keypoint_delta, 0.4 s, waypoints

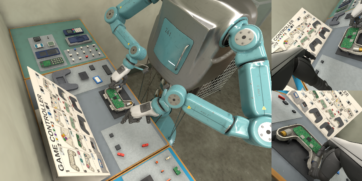R 12 729 631, 0 100 1, -83 0 -56, 9, tips 18 30 106, 18 63 108, 6 45 63. L 103 647 381, 0 100 0, 99 0 11, 65, tips 17 6 125, 16 -106 124, 7 -42 73. Base. Camera 756, 12 76 64, 99 -15 0

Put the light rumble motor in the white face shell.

R500500500496500497504500502t499502499i500497498m500500500 L506508493495499501505499500t498498499i500507501m500499502 B500500500
